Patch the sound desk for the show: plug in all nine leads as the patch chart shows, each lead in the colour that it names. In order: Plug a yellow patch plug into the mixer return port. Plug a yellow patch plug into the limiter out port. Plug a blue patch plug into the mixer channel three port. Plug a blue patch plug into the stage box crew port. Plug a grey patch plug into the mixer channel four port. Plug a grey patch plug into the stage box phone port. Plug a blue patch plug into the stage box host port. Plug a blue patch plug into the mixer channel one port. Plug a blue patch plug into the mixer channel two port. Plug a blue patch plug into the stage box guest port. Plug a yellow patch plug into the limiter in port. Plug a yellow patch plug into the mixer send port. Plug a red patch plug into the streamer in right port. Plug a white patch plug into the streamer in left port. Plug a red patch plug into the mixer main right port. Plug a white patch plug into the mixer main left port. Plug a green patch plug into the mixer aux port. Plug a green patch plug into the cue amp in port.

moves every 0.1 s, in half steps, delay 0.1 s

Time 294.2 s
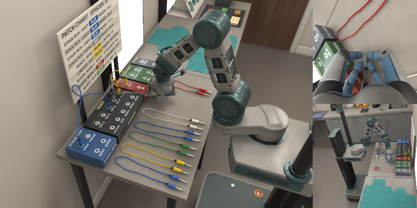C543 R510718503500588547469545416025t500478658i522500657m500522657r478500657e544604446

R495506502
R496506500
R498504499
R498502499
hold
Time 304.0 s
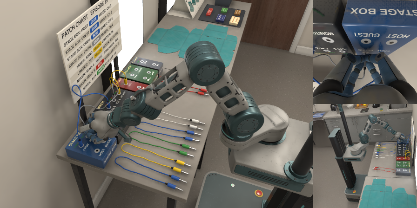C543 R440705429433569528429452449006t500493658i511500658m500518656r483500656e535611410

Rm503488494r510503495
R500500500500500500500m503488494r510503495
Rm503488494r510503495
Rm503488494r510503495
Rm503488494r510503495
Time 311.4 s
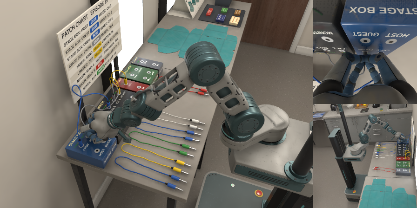C543 R440705428433568529429451449004t500492656i508500657m500515658r485500657e535611410

R501516503
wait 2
R501514503
R501510503
R501508503
R500506504
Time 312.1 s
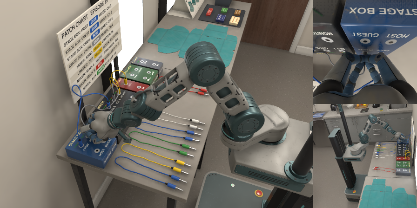C543 R440705428433568529429451449004t500492656i508500657m500515658r485500657e535611410

R500504504
hold
hold
R499504502
R499502502t500504498i491500495m500490495r510500495
R499498502i490500495m500489494r511500495
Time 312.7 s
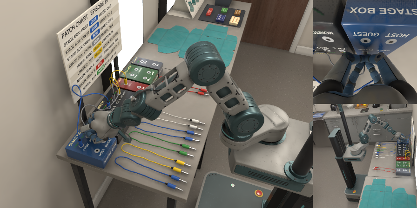C543 R440705428433569529429452449004t500492656i509500657m500515658r485500657e535611410

R499496502t500505497i489500494m500487493r512500494
R499494502t500506497i488500493m500486493r513500493
R499492502t500505497i489500494m500488494r511500494
Rt500504498r511500495
R499492502
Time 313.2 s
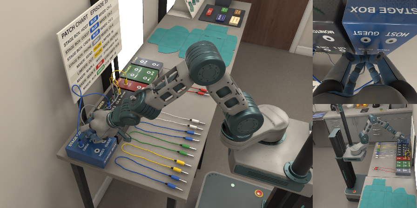C543 R440704429434569528428453449003t500492656i509500657m500514658r486500657e535611410

Rt500505497i488500493m500487493r512500494
Rt500506496i486500492m500485492r514500492
Rt500507496i485500491m500484491r515500491
hold
Rr515500492
R502498501500500500500
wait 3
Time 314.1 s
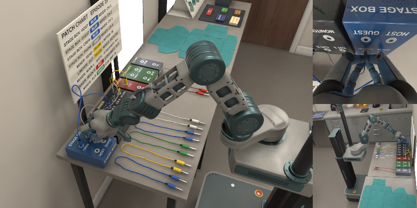C543 R440704429434570528428453449002t500493655i508500657m500514657r486500657e535610410

Rt500505497i487500492m500486492r514500492
Rt500498499i496500496m500493495r506500496
Rt500488502i509500500m500504499r495500499
Rt500484502i515500501m500509500r491500500
Rm500510500r490500500
Ri509500501r493500501
R501504498m500503500
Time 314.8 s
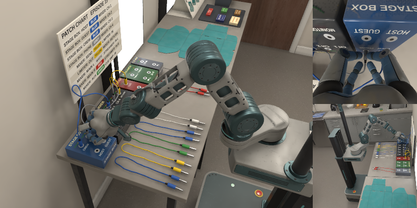C543 R440703429434569529428453449027t500477657i521500657m500523657r477500657e536610410

Rr500500501
R503498499
R504494500
R512488497
R527476490496500498500
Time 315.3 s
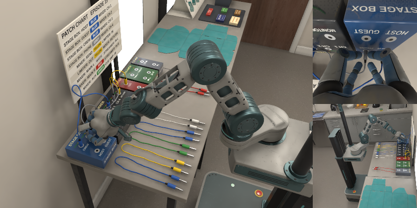C543 R440703429434569529428453449030t500476657i524500657m500525657r476500658e536610410

R541464484494500495500
R558454481491500491500
R566456476490500489500
R565470475487500485500
R558486476485500480500
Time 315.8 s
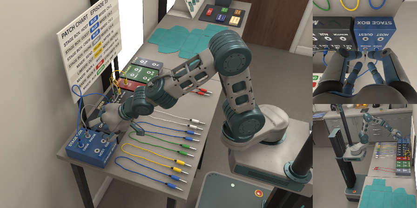C543 R454693423438575523425454452030t500476657i524500658m500524657r476500658e550603410

R550496477483498474500
R549500476482498472500
R547500476480498471500
R543498474479498470500
R543498474480498471500
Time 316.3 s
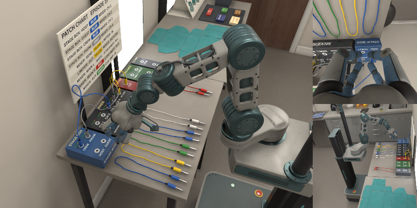C543 R469692416457590509416465458030t500476657i524500658m500524657r476500658e559599413

R543500474481498469500
R542502471481498469500
R540502470481498469500
R540502470481498469500
R541500469480498471500
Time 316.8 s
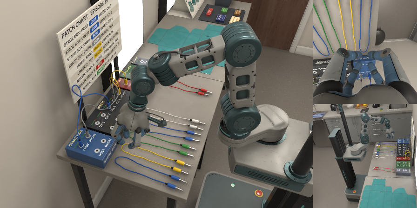C543 R481692408483598493410482461030t500476657i524500658m500524657r476500658e558599417

R542500471480498471500
R544502472481500469500
R544506472485500466500
R543510474487498465500
R544516472490498464500
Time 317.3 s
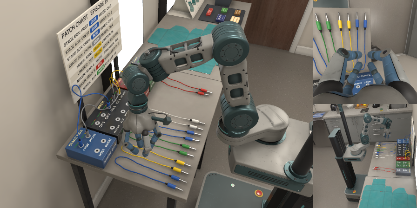C543 R495693399514597478408504462030t500476657i524500658m500524657r476500658e550602420

R546524473492500465500
R546530468492500465500
R546534468492500465500
R546538468492500465500
R544542468494498466500
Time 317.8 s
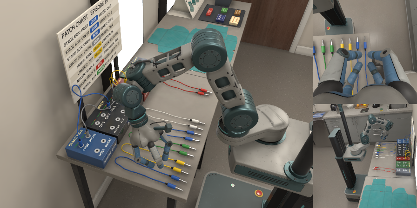C543 R506700391540588473412528461030t500476657i524500658m500524657r476500658e539607421

R544544468494498466500
R542542471495500469500
R533534478496500476500
R522522486496500485500
R510510493
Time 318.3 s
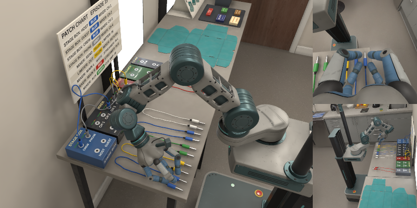C543 R518710383562572470423549459030t500476657i524500658m500524657r476500658e523620419

hold
hold
R500502500
R500504500
R503506499500498500500t500499500i501500500r499500499
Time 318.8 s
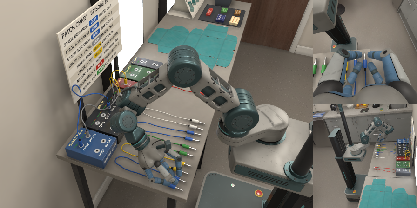C543 R518711383563572469423549459030t500476657i524500658m500524657r476500658e523620419

R503508499
R501510498t500499500m500501500r498500500
R501512498500498500500i501500500
R501512498t500499500i502500500m500502500r498500500
R503510499i501500500
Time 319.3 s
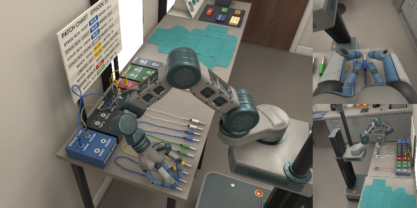C543 R519713383563571470424550457031t500475657i525500658m500525657r475500657e522621418

R503508499499498497500t500498500i501500500
R500508500i501500500r499500500
R500510500i502500500m500501500r499500500
R502510501
R502508501500498500500i501500500
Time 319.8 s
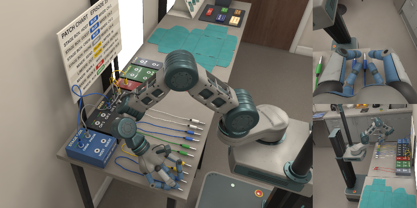C543 R519716383565571471425550456035t500473657i527500658m500527657r473500657e520623418

R500508500
R500508500
R500506500
R500506500
R498506499
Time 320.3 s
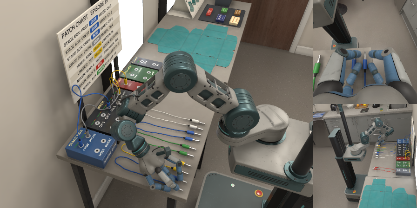C543 R519718383565570471426550456035t500473657i528500658m500527657r473500657e520624418

R500506500
R500506500
R500506500
R500500500m500501501
Rr498500501
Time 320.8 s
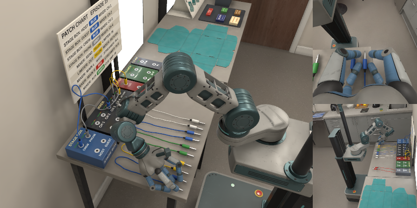C543 R519719383565570471426550456034t500473657i528500658m500526656r474500657e519625417

hold
Rm500502501
hold
hold
R500502500
R501504498t500504501i495500500m500496501r504500501
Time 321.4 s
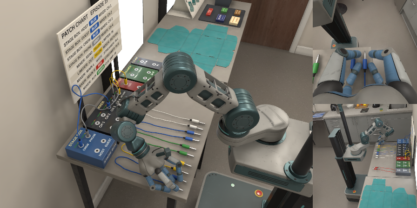C543 R519719383565571471426550456035t500473657i528500658m500527657r473500657e519625417

R501506498t500504500m500496500r504500500
R500506500t500505500i495500500m500495500r504500500
R500504500t500506500i495500500m500495500r504500500
Rt500505500i495500500r504500501
Rt500505500i495500500m500502501r498500501
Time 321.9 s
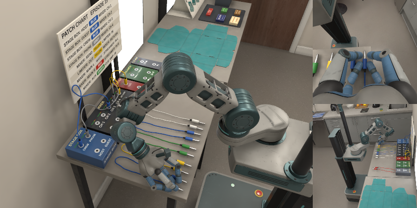C543 R519720383565570471426550456021t500480658i521500658m500520657r479500657e519625417

Rt500506500i494500500m500502500
Rt500505500i495500500
Rt500506500i494500500r498500500
R500502500t500506499i494500499
Rt500506500i494500500
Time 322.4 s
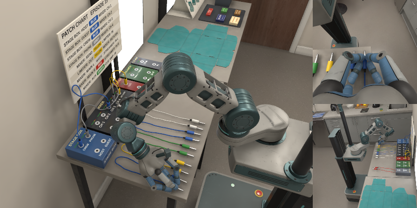C543 R519720382565570471426550456013t500489658i513500658m500521657r479500657e519625417

Rt500506500i494500500
Ri494500499
Rt500504497i494500496m500497499r503500499
Rt500507495i490500493m500492497r508500497
Rt500509494i486500491m500488495r511500495
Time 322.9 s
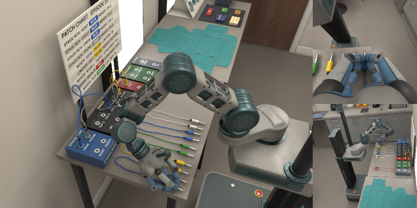C543 R519720382565570471426550456010t500491659i511500659m500520657r479500657e519625417

Rm500489495
Rm500489495r510500495
hold
hold
Ri486500493
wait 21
R500494500
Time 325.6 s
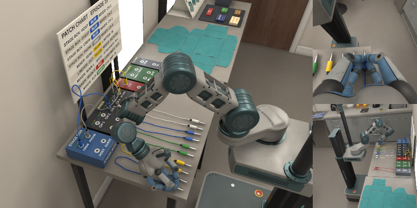C543 R519720382565570471426550456008t500492658i511500658m500518656r481500656e519625417

R499486502
R499480502
R499478502
R497476501500500504500
R496472503502500510500
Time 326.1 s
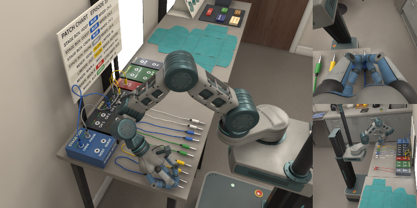C543 R519716383564571471425550456008t500492658i511500658m500518656r481500656e520623418

R491470505503500517500
R485468508502500523500
R477464511502502528500
R472464513504502529500
R466464515506502529500
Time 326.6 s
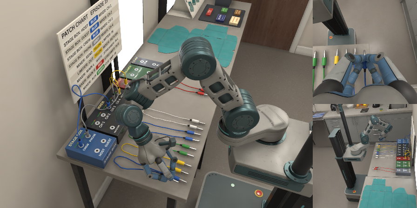C543 R514708385549583472416535458008t500492658i511500658m500518656r481500656e531612418

R459466516506500529500
R457466517504500529500
R454468518505502527500
R453472520507502528500
R456476519506500529500
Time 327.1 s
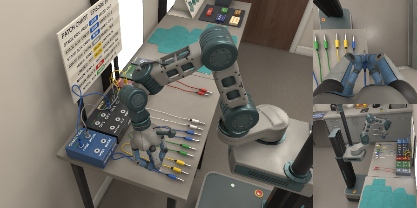C543 R502699389525594476409514460008t500492658i511500658m500518656r481500656e544604418

R458482518506500529500
R458488518506502529500
R461494517510502527500
R464496516512500526500
R465498513514500526500
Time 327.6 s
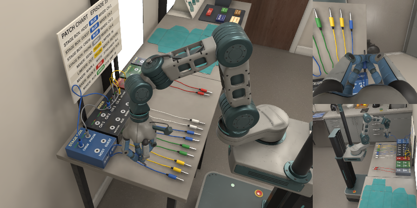C543 R489696395497599483409491461008t500492658i511500658m500518656r481500656e554600417

R465500514515502525500
R466500515517502526500
R465500514517502526500
R465500514517502526500
R465502514517502526500
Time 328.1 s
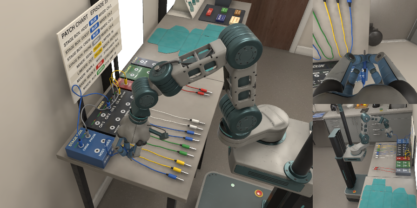C543 R479695399476597496411477460007t500492658i511500658m500518656r481500656e558600415

R465502513517502526500
R465502513518502524500
R465500513518502524500
R465502514518502524500
R465502513515502525500
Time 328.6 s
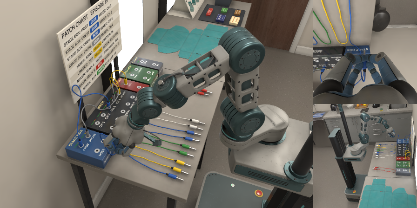C543 R469695404456589511418464456007t500492658i511500658m500518656r481500656e558600410

R464502512515502525500
R463502513516502523500
R464506512512502521500
R463512513507500519500
R465516513505500518500
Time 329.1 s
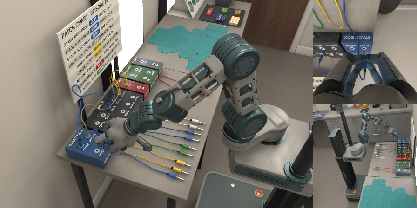C543 R458696407439576522425454452007t500492658i511500658m500518656r481500656e553602405

R473514511503500512500r510500496
R482512505500500509500
R491508505500500504500
hold
hold
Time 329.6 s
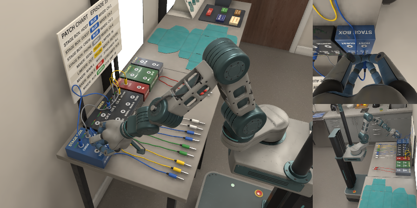C543 R453698410433570524430448451007t500492658i511500658m500518656r481500656e548605404

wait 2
R500504500
R500506500
R499510502500502500500
R499512502
R499510502503500499500
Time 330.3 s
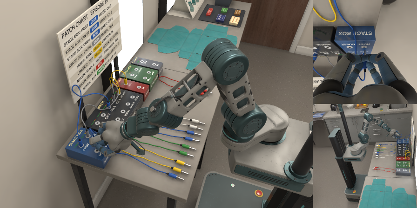C543 R453700410433570524429448452007t500492658i511500658m500518656r481500656e547605404

R499506502
R499504502
hold
R500500500
hold
